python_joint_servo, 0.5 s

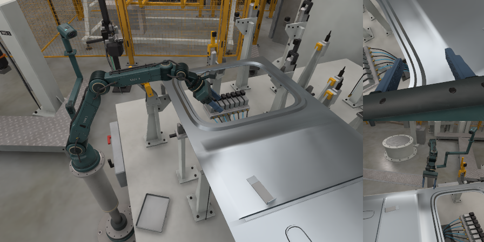R joints 8 26 65 12 43 -3, 641 -142 646, 67 -26 -69, -32 -95 4, 76. Camera 278 -788 1237, 21 69 -69, 95 -30 -1
arm.servo_j([0.148, 0.459, 1.135, 0.211, 0.744, -0.045])
arm.gripper.move(0.076)

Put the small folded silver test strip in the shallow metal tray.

arm.servo_j([0.276, 0.686, 0.895, 0.320, 0.736, -0.027])
arm.gripper.move(0.074)
